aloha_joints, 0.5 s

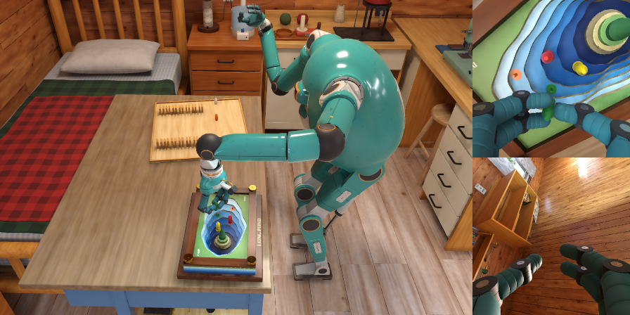R joints 45 24 67 114 -56 83 96, 380 -382 1189, 40 73 56, -88 12 47, 20, tips 0 -20 145, 12 18 147, -12 18 147. L joints 74 100 -56 86 -76 85 58, 458 525 908, -3 -4 -100, 62 78 -5, 1, tips 0 10 129, 12 -7 130, -12 -8 130. Torso joints 415. Base. Camera 375 1360 1765, 2 -78 -62, -100 -3 0
[1.289, 1.746, -0.984, 1.501, -1.323, 1.490, 1.019, 0.01, 0.000, 0.010, 0.129, 0.012, -0.007, 0.130, -0.012, -0.008, 0.130, 0.778, 0.412, 1.162, 1.997, -0.981, 1.456, 1.679, 0.16, 0.000, -0.020, 0.145, 0.012, 0.018, 0.147, -0.012, 0.018, 0.147, 0.415, 0.000, 0.000, 0.000]

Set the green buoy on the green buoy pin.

[1.263, 1.750, -0.994, 1.485, -1.297, 1.478, 0.990, 0.00, 0.000, 0.008, 0.127, 0.012, -0.005, 0.129, -0.012, -0.005, 0.128, 0.778, 0.412, 1.162, 1.997, -0.981, 1.456, 1.679, 0.16, 0.000, -0.020, 0.145, 0.012, 0.018, 0.147, -0.012, 0.018, 0.147, 0.415, 0.000, 0.000, 0.000]
